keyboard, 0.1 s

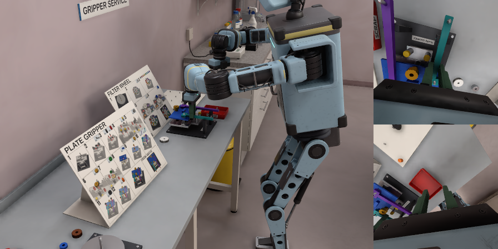R 162 657 1855, 0 100 0, 80 0 61, 35. L 17 734 1592, 0 100 -1, -34 -1 -94, 14. Base. Camera 828, -1 44 90, 100 1 0

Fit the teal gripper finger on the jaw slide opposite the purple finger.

L> z12
